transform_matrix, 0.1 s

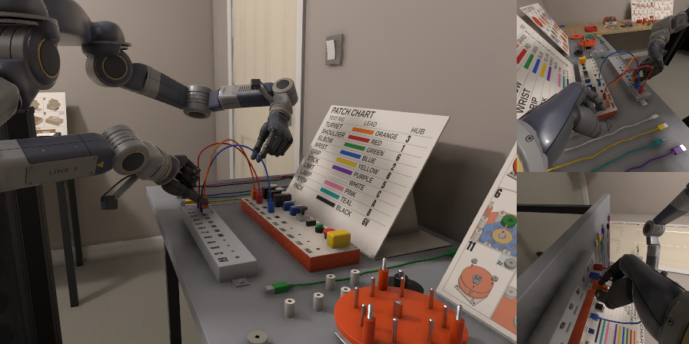R 361 -75 67, 73 27 -63, -32 95 4, 3, tips 14 34 124, 16 57 125, 7 45 63, -10 43 56, -22 42 51. L 487 119 126, -54 -20 -82, -35 94 0, 11, tips 15 -28 125, 15 -66 125, 6 -43 74, -10 -40 66, -21 -39 59. Base. Camera 479 -902 316, 1 97 -22, 100 -1 0
right matrix: -0.605 -0.319 0.730 0.361 -0.171 0.947 0.272 -0.075 -0.778 0.040 -0.627 0.067; gripper: 0.003; thumb: 0.014 0.034 0.124; index: 0.016 0.057 0.125; middle: 0.007 0.045 0.063; ring: -0.010 0.043 0.056; little: -0.022 0.042 0.051
left matrix: -0.769 -0.346 -0.538 0.487 -0.282 0.938 -0.201 0.119 0.574 -0.003 -0.819 0.126; gripper: 0.011; thumb: 0.015 -0.028 0.125; index: 0.015 -0.066 0.125; middle: 0.006 -0.043 0.074; ring: -0.010 -0.040 0.066; little: -0.021 -0.039 0.059
base: 0.000 0.000 0.000

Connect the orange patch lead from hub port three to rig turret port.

right matrix: -0.605 -0.319 0.729 0.361 -0.171 0.947 0.272 -0.075 -0.777 0.040 -0.628 0.062; gripper: 0.000; thumb: 0.015 0.047 0.120; index: 0.018 0.044 0.119; middle: 0.006 0.045 0.063; little: -0.021 0.042 0.051
left gripper: 0.010; index: 0.016 -0.065 0.125
